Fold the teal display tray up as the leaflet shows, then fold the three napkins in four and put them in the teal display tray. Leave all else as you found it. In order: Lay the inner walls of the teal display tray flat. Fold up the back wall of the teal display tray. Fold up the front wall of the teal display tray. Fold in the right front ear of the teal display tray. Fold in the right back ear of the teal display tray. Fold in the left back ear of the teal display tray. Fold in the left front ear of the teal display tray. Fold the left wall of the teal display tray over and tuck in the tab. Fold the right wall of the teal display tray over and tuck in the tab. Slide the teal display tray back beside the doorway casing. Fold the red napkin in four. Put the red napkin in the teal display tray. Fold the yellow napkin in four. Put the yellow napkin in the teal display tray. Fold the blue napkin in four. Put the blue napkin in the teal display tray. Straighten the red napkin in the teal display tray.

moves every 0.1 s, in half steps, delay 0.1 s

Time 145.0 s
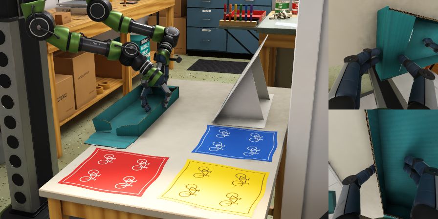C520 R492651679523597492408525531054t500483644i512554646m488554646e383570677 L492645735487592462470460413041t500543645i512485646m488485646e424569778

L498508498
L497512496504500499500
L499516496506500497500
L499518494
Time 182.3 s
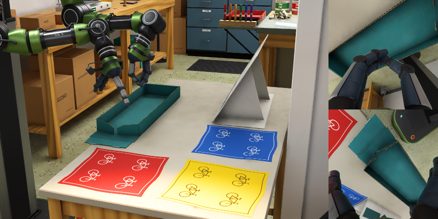C520 R452627629500600500442500582126t500398628i512602629m488603629e356571628 L473626674500600500418500442000t500499642i512502644m488501643e410568721

hold
hold
hold
hold
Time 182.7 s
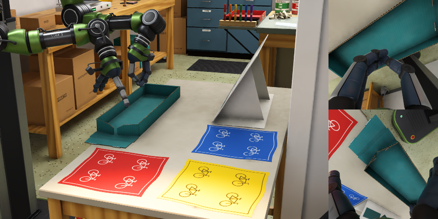C520 R451627628500600500442500582126t500398628i512602629m488603629e356571628 L473625673500600500418500442000t500499642i512502644m488501643e410568721

hold
hold
hold
hold
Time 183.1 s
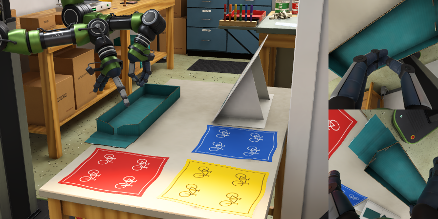C520 R452627629500600500442500582126t500398628i512602629m488603629e356571628 L473625674500600500418500442000t500499642i512502644m488501643e410568721

hold
hold
hold
hold
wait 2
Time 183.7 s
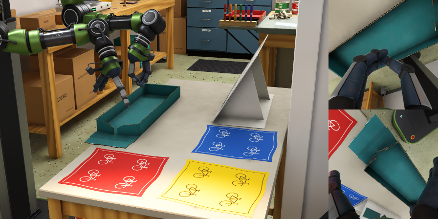C520 R451627629500600500442500582126t500398628i512602629m488603629e356571628 L473625674500600500418500442000t500499642i512502644m488501643e410568721

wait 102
R495500497500506498500t500503502i500497502m500497502 L498498498499506496500m500512494
R493500493500512498500t500512508i500488507m500488507 L497498494501512492500t500497499i500499501m500499501
R487498486499524496500t500513509i500487508m500487508 L498498490499522486500t500531510i500466509m500466510
R482498479501534494500t500512509i500488508m500489507 L497498486500530480500t500565507i500432505m500440507
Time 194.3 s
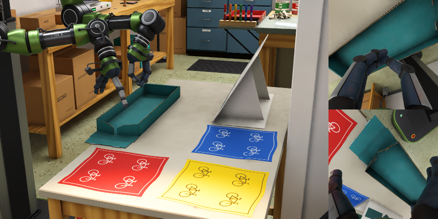C520 R451627628501600500446501584126t500405632i512595633m488595633e356571628 L473625673503600500416502446000t500501643i512500645m488499645e409568721

R479500475501540492500t500512508i500489507m500490506 L497500482500534476500t500570503i500436504m500432502
R477500476501542492500t500512508i500487508m500486509 L497500482499536474500t500550494i500454495m500452494
R480500477501542492500t500513507i500487508m500487508 L495502483499538474500i500478493m500475493
R480500479501542492500t500512504i500489506m500488506 L497500482499538474500
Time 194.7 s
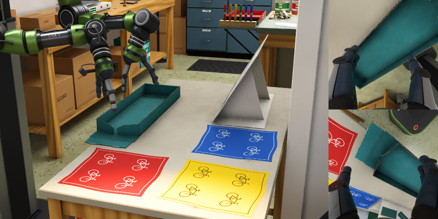C520 R448627623506600500470502595126t500422644i512579643m488580644e353571627 L474626670518598497407516466124t500572647i512432649m488430648e405569721

R480502477499540494500t500512502i500489503m500488503 L497500482501538473500
R480502477499540494500t500513500i500489501m500489501 L497500482501538473500i500497499
R479504475501542494500t500512500i500488500m500487500 L497500482501538473500
R479502475501542492500t500511500i500489500m500488500 L495502483500538476500
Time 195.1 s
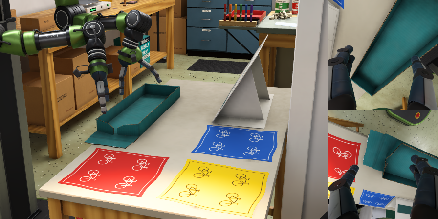C520 R445628620509600498491503600114t500436646i512567647m488567647e353571627 L474626667531595493406530485126t500575646i512426646m488426646e402570722

R480502477501542492500t500512500i500488500m500488500 L495502483500538478500
R478502480501542492500t500512500i500488500m500488500 L492502481502540479500
R481504483502542489500t500511500i500488500m500488500 L492502481505542483500
R483506487504540489500t500511500i500488500m500488500 L490504481508544486500
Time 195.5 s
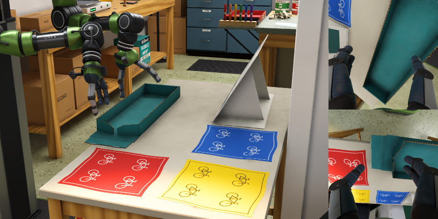C520 R442628616513599496516502599085t500450646i512552647m488552646e351571627 L473626664541590485410542507126t500575646i512426646m488426646e399570723

R484508491506540487500t500505500i500490500m500495500 L490504481508544488500
R486510490506540487500t500505500i500495500m500495500 L488506480510542490500
R484510491506540487500t500501500i500499500m500499500 L488506480510542490500
R484510491506540487500t500508499i500495500m500493500 L488506480510542490500
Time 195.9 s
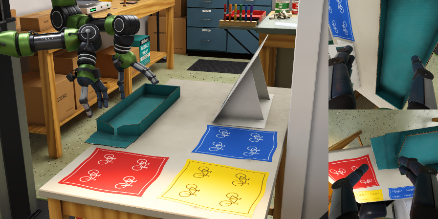C520 R440630614520598495540497592068t500458646i512542647m488543646e349571627 L472627660542588479418547532126t500575646i512426646m488426646e398570723

R484510491508540486500t500501500i500498500m500497500 L490506481508544490500
R484510491508540486500t500507499i500494500m500494500 L490506481508544490500
R484510491506538487500t500497500i500501500m500501500 L491506483510544488500
R484510491506538487500i500501500m500501500 L490504481510544488500
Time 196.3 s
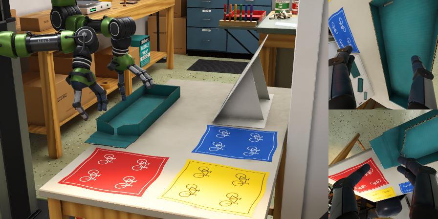C520 R437632612527596494560489579059t500463645i512538647m488539647e347571627 L471628656541587473432549555126t500575646i512426646m488426646e398570722

R482510493506540487500 L489506482510544490500
R482510491505540485500 L488506480509544492500
R484510493507540484500 L488508478509542496500
R484512493510538486500 L487510476511542502500
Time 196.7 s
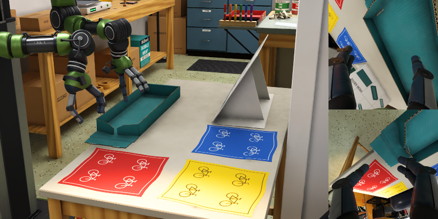C520 R434634610534594489577479560064t500459645i512540647m488540647e343571627 L469630652537587467454548575126t500575646i512426646m488426646e398570721

R485512497512536486500 L485510474513542506500
R486516501515534483500 L485510474514542508500
R489518504517534481500 L485510472514542510500
R489520506519534480500 L485510472512544510500
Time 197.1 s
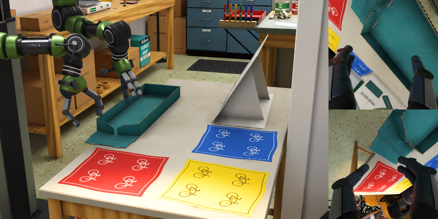C520 R432637609540591489585467541064t500459645i512540647m488540647e339570628 L466632648525591466473540588126t500575646i512426646m488426646e401569717

R489518506519532480500 L485510472512544510500
R489520506519532480500 L487510474514544508500
R489520506519532480500 L485512474514542508500
R489520506519534480500 L485516474516542507500
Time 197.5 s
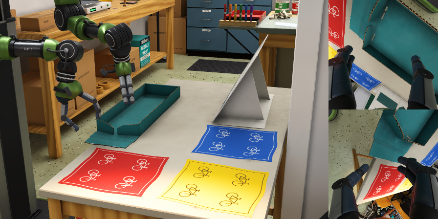C520 R431640610548587490587454519064t500459645i512540647m488540647e335569629 L464634643511594469496532595126t500575646i512426646m488426646e405567711

R489520506519534480500 L481522473518540507500
R489520506519534480500 L477526474520540507500
R489522504519532480500 L475528474522540508500
R491526504516532479500 L477532476521538506500
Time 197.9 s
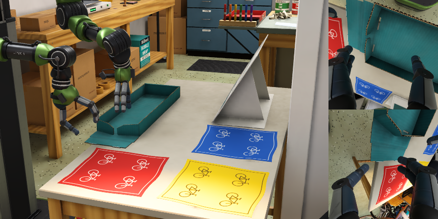C520 R430643611555583489583444499064t500459645i512540647m488540647e331569630 L461638639502597477515523596126t500575646i512426646m488426646e407565705

R500542502511532480500 L482546481527530501500
R508558501505532481500 L490558488532520496500
R512558500499528486500 L495556493531512492500
R510548498498520490500 L499542496523506492500
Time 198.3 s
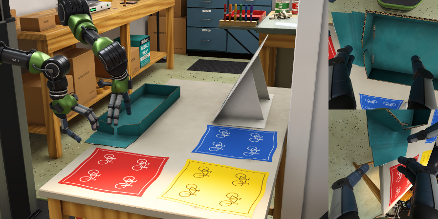C520 R431651611562577483574436480064t500459645i512540647m488540647e329568631 L458646636498600493531507595126t500575646i512426646m488426646e411560694

R504528499499512494500 L500524500513504495500
R500512502
hold
L497498505
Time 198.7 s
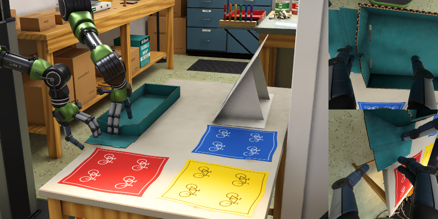C520 R432656610563574478570433475064t500459645i512540647m488540647e330568630 L458651635500600502533498594126t500575646i512426646m488426646e415554684

hold
hold
R504498499 L500502502498500500500
R508498499 L500504502496500501500
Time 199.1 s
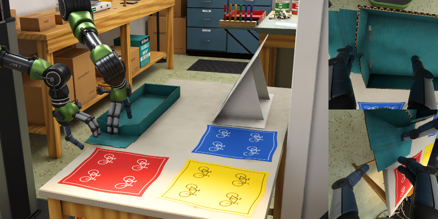C520 R432656610563574478570433475064t500459645i512540647m488540647e330568630 L458651635500600502533498594126t500575646i512426646m488426646e415554684

R515498495 L501506504492500501500
R521496494 L499508504490500502500
R525496493 L501510504489500504500
R523496494 L500510502489500504500
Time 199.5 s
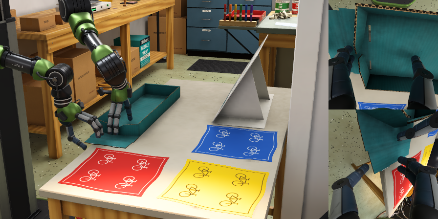C520 R435656609563574478570433475064t500459645i512540647m488540647e333569630 L458652635499600497533504594126t500575646i512426646m488426646e414556687

R519498494 L500508502489500504500
R515498495 L498506502
L498506502494500501500
hold
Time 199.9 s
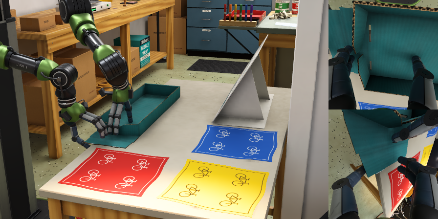C520 R438656608563574478570433475064t500459645i512540647m488540647e336570630 L458653635497600492533508594126t500576645i512426646m488426646e414557689

hold
hold
Lt500498500
R500498502
hold
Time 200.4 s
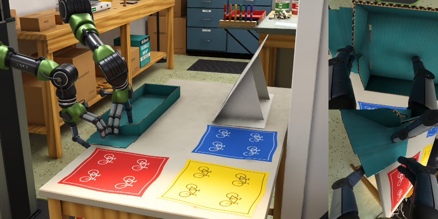C520 R438656608563574478570433475064t500459645i512540647m488540647e336570629 L458653635498600492533508594126t500576645i512426646m488426646e414557689

Lt500498501
R500498502
Lt500497502
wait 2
L498504502i500505500m500506500
Li500517505m500519505
Li500523505m500523505
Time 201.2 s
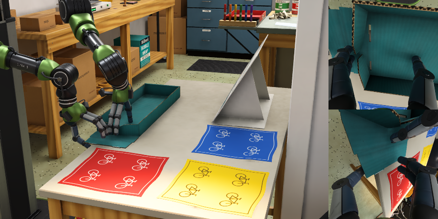C520 R438655608563574478570433475064t500459645i512540647m488540647e337570629 L458653635498600492533508594126t500576645i512427646m488428647e414557689

Li500522504m500523504
Li500516501m500516501
Li500512499m500511499
Li500510499m500508499
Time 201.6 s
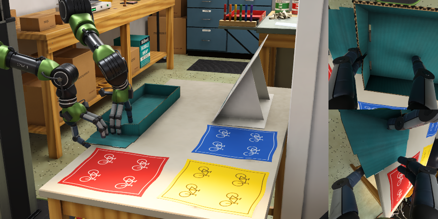C520 R438655608563574478570433475064t500459645i512540647m488540647e337570629 L458653635498600492533508594107t500576645i512451651m488453651e414557689

Li500509498m500508498
Li500509498m500508498
Li500508497m500507497
Li500507497m500506497
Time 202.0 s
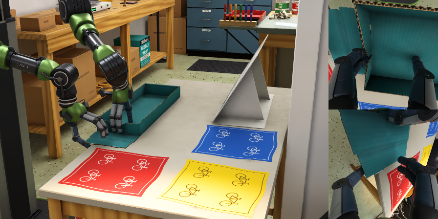C520 R438655608563574478570433475064t500459645i512540647m488540647e337570629 L458653635498600492533508594095t500576645i512464649m488464649e414557689

Li500504498m500504498
hold
hold
R500496502 L498508502
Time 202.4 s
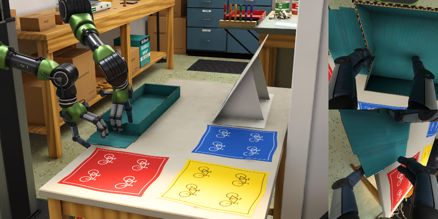C520 R438655608563574478570433475064t500459645i512540647m488540647e337570629 L458653635498600492533508594090t500576645i512469647m488468647e414557689

R498492502 L498512502
R498484502
R496478501502500500500
R498472498504500497500
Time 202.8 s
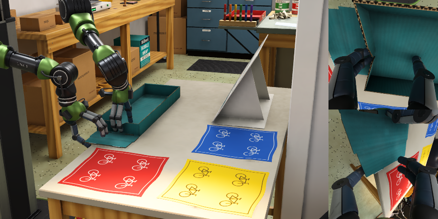C520 R438653608563574478570433475065t500458645i512540647m488540647e336570630 L458654635498600493533507594091t500576645i512469646m488468647e414556688

R498472498506500497500
R498472500506500497500t500501500 L499510504494500503500
R498472500506500499500
R498472502506500499500
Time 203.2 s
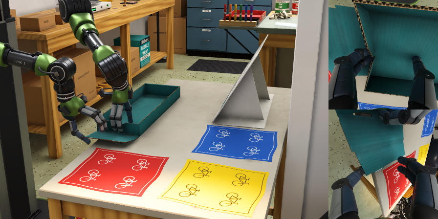C520 R438649608564574481569433473065t500458645i512540647m488540647e334569631 L459654635498600493533507594091t500576645i512469646m488468647e415556688

R501472504506500499500
R499472506506500499500
R501470506508502501500t500502500
R501472506508502501500
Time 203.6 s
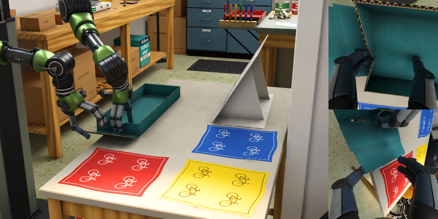C520 R438644608564575484569434470065t500458645i512540647m488540647e333569631 L459654635498600493533507594091t500576645i512469646m488468647e415556688

R503472506508502501500
R503474508511504502500t500503501
R506476509511504502500
R506478509513504502500
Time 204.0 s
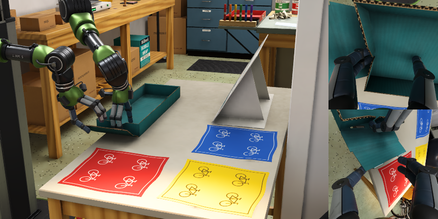C520 R438640609564576486569436465065t500458646i512540647m488540647e333569632 L459654635498600493533507594091t500576645i512469646m488468647e415556688

R506480509513504502500t500503500
R505482507513504504500
R505486507513504504500t500503499
R505488505513502504500
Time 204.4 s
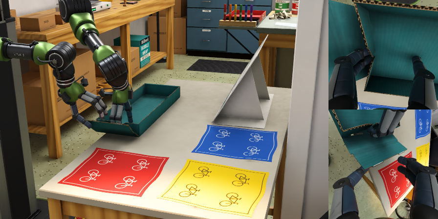C520 R439637610562578491569441458064t500459646i512540647m488540647e335569632 L459654635498600493533507594091t500576645i512469646m488468647e415556688

R505490505513502502500t500502499
hold
R501496504t500501500
hold
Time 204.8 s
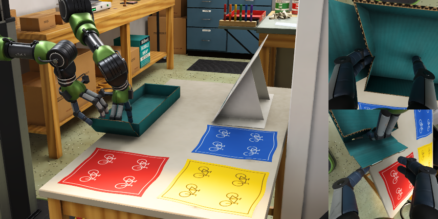C520 R439636611561579495569443455063t500460645i512540647m488540647e336570632 L459654635498600493533507594091t500576645i512469646m488468647e415556688

Rt500501500
Rt500500499
Rt500499500
L499506504489500504500
L499502506483500507500
L499496508472500511500
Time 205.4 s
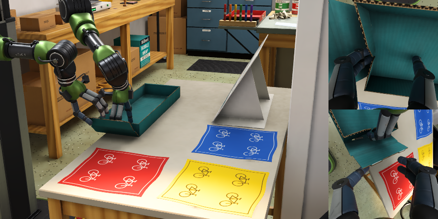C520 R440636611561579495569443455064t500459645i512540647m488540647e336570632 L459653635497600492533508594091t500577645i512469646m488468647e414557688

L500490512462502513500
L501486516456502516500
L501486518454502517500
L502488520455506519500
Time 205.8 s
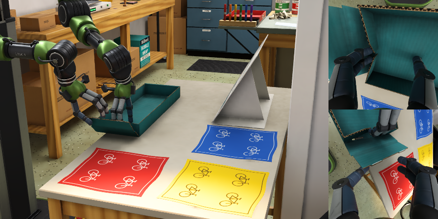C520 R439636611561579495569443455064t500459645i512540647m488540647e336570632 L459650636491596475532526591092t500577645i512469646m488468647e411562699

L500490520455510519500
L496494521458518516500
L491498518462526515500
L487504517470532514500
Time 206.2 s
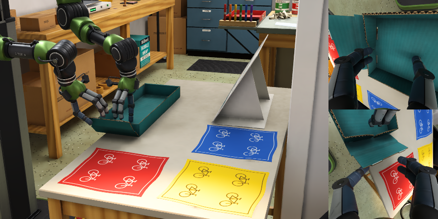C520 R439636611561579495569443455064t500459645i512540647m488540647e336570632 L459646639482589457534546582090t500576645i512469646m488469647e408567709

L484508515474538511500
L484510515479542510500
L484512513481544510500
L484512513483544509500
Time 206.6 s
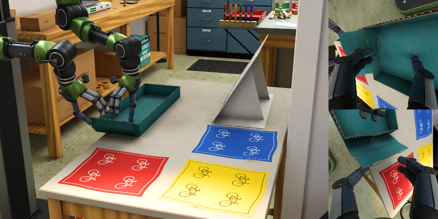C520 R439636611561579495569443455064t500459645i512540647m488540647e336570632 L457644642469584455548555569088t500574646i512469646m488469647e406568714

L484512513485544509500
L484514513485544509500
L486514513485546509500
L486514513487546508500
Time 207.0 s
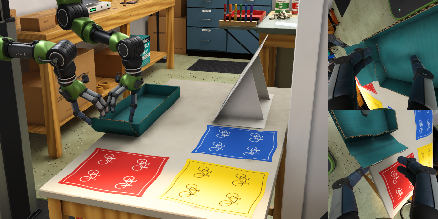C520 R439636611561579495569443455064t500459645i512540647m488540647e336570632 L455643645457581461561558554087t500572647i512469646m488469647e407568714

L486514515487546508500
L488514512489546508500
L488514514489546506500
L488514514489546506500
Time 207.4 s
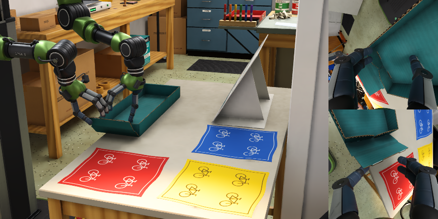C520 R439636611561579495569443455064t500459645i512540647m488540647e336570632 L453643648448580471572559536084t500570647i512469646m488469647e408567714

Rt500499501 L489514516489544506500
L489514516489544508500
L489514518491544508500
L489514518491544508500
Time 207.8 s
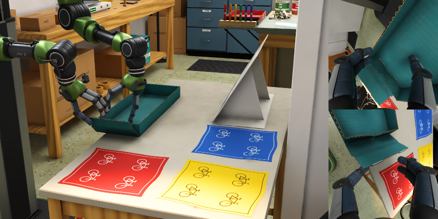C520 R439636611561579495569443455065t500458646i512540647m488540647e336570632 L452643651442580484579560512083t500569648i512469646m488469647e408567713

L489514518491544506500
Rt500501499 L491514516493536505500
L490514514493528507500
hold
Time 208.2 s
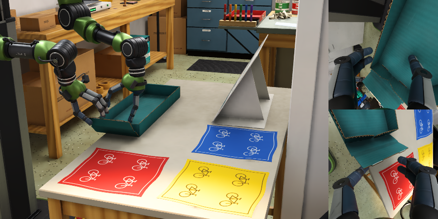C520 R439636611561579495569444455065t500458646i512540647m488540647e336570632 L452644654441581494581559495082t500568648i512469646m488469647e408567714

L493512505498510509500
hold
hold
hold
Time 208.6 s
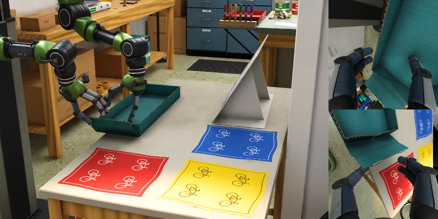C520 R439636611561579495569443455064t500459645i512540647m488540647e336570632 L452644655441580496580559491082t500568648i512469646m488469647e408567714

R500498502505504503500t500501500
R503496504509508506500
R505494505516514509500
R507494503520518511500
R506496501525522512500
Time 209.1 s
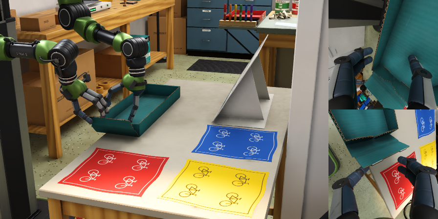C520 R440635612559581496569448450064t500459645i512540647m488540647e338570631 L452644655441580496580559491082t500568648i512469646m488469647e408567714

R504496499525524512500
R504498499527526511500
R502500500527526511500
R502500500527526511500
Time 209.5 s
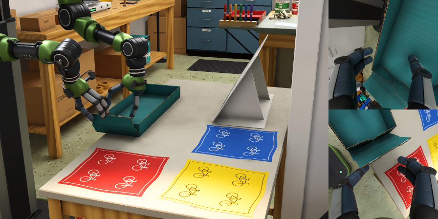C520 R440635612552586501563463432064t500459645i512540647m488540647e343571630 L452644655441580496580559491082t500568648i512469646m488469647e408567714

R504500499525526512500
R504502497525526514500
R504502497525526514500
R504502497525528512500
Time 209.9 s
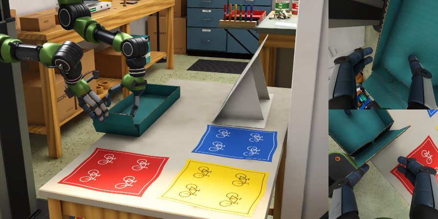C520 R441635612546589506554478419064t500459645i512540647m488540647e347571629 L452644655441580496580559491082t500568648i512469646m488469647e408567714

R502504500525528512500
R500504502525528512500
R500504502524526510500
R498504502523526512500
